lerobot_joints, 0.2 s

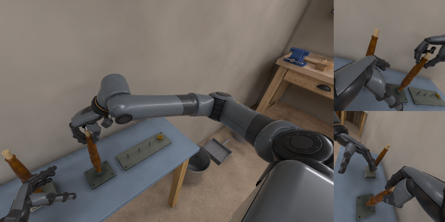R joints 62 42 -54 109 59 -69 29, 581 27 229, 1 0 -100, 71 70 1, 15, tips 17 29 124, 25 59 125, 6 60 125, -14 42 56. L joints 9 74 -34 109 -62 12 -166, 532 150 161, 11 -86 -51, -99 -13 0, 96, tips 17 13 122, 29 -106 123, 6 -107 125, -18 -107 121. Torso joints 580. Base. Camera 156 132 676, 51 -59 -63, -70 -71 9
{"right_j1.pos": 62.1, "right_j2.pos": 42.3, "right_j3.pos": -53.7, "right_j4.pos": 108.9, "right_j5.pos": 59.1, "right_j6.pos": -69.4, "right_j7.pos": 29.3, "right_grip.pos": 16, "right_thumb_x.pos": 17.2, "right_thumb_y.pos": 28.5, "right_thumb_z.pos": 124.0, "right_index_x.pos": 24.6, "right_index_y.pos": 59.5, "right_index_z.pos": 124.9, "right_middle_x.pos": 5.6, "right_middle_y.pos": 60.4, "right_middle_z.pos": 124.7, "right_ring_x.pos": -13.5, "right_ring_y.pos": 42.5, "right_ring_z.pos": 56.2, "left_j1.pos": 8.8, "left_j2.pos": 73.6, "left_j3.pos": -33.8, "left_j4.pos": 109.0, "left_j5.pos": -61.5, "left_j6.pos": 11.7, "left_j7.pos": -165.7, "left_grip.pos": 100, "left_thumb_x.pos": 16.9, "left_thumb_y.pos": 12.7, "left_thumb_z.pos": 122.0, "left_index_x.pos": 29.1, "left_index_y.pos": -106.0, "left_index_z.pos": 123.5, "left_middle_x.pos": 5.6, "left_middle_y.pos": -106.9, "left_middle_z.pos": 124.6, "left_ring_x.pos": -18.0, "left_ring_y.pos": -107.0, "left_ring_z.pos": 121.0, "t1.pos": 579.5, "forward.pos": 0.0, "left.pos": 0.0, "turn_left.pos": 0.0}

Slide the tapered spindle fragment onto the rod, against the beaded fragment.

{"right_j1.pos": 62.2, "right_j2.pos": 42.6, "right_j3.pos": -53.4, "right_j4.pos": 108.3, "right_j5.pos": 59.9, "right_j6.pos": -69.4, "right_j7.pos": 28.4, "right_grip.pos": 17, "right_thumb_x.pos": 17.2, "right_thumb_y.pos": 27.9, "right_thumb_z.pos": 123.9, "right_index_x.pos": 24.6, "right_index_y.pos": 61.0, "right_index_z.pos": 124.9, "right_middle_x.pos": 5.6, "right_middle_y.pos": 61.1, "right_middle_z.pos": 124.6, "right_ring_x.pos": -13.4, "right_ring_y.pos": 42.1, "right_ring_z.pos": 57.0, "left_j1.pos": 9.0, "left_j2.pos": 73.7, "left_j3.pos": -33.9, "left_j4.pos": 108.9, "left_j5.pos": -61.6, "left_j6.pos": 11.7, "left_j7.pos": -165.6, "left_grip.pos": 100, "left_thumb_x.pos": 16.8, "left_thumb_y.pos": 12.6, "left_thumb_z.pos": 122.0, "left_index_x.pos": 29.1, "left_index_y.pos": -106.0, "left_index_z.pos": 123.5, "left_middle_x.pos": 5.6, "left_middle_y.pos": -106.9, "left_middle_z.pos": 124.6, "left_ring_x.pos": -18.0, "left_ring_y.pos": -107.0, "left_ring_z.pos": 121.0, "t1.pos": 579.3, "forward.pos": 0.0, "left.pos": 0.0, "turn_left.pos": 0.0}
